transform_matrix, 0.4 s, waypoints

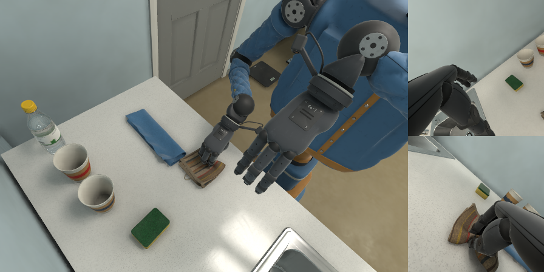R 396 -186 21, 19 1 -98, 98 7 19, 5, tips 15 35 124, 24 55 126, 6 58 125, -13 50 121. L 497 -27 388, 0 0 -100, -100 0 0, 96, tips 17 13 122, 29 -106 123, 6 -107 125, -18 -107 121. Camera 773 19 758, -48 -33 -82, -71 70 13
right matrix: -0.072 0.980 0.186 0.396 0.997 0.070 0.013 -0.186 0.000 0.186 -0.982 0.021; gripper: 0.005; thumb: 0.015 0.035 0.124; index: 0.024 0.055 0.126; middle: 0.006 0.058 0.125; ring: -0.013 0.050 0.121
left matrix: 0.000 -1.000 -0.002 0.497 -1.000 0.000 0.002 -0.027 -0.002 0.002 -1.000 0.388; gripper: 0.096; thumb: 0.017 0.013 0.122; index: 0.029 -0.106 0.123; middle: 0.006 -0.107 0.125; ring: -0.018 -0.107 0.121

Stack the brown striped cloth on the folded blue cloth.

right matrix: -0.072 0.982 0.175 0.402 0.997 0.071 0.009 -0.186 -0.003 0.175 -0.984 0.044; gripper: 0.000; thumb: 0.021 0.068 0.109; index: 0.022 0.033 0.116; middle: 0.006 0.047 0.120; ring: -0.012 0.048 0.121
left matrix: 0.000 -1.000 -0.001 0.498 -1.000 0.000 0.001 -0.028 -0.001 0.001 -1.000 0.388
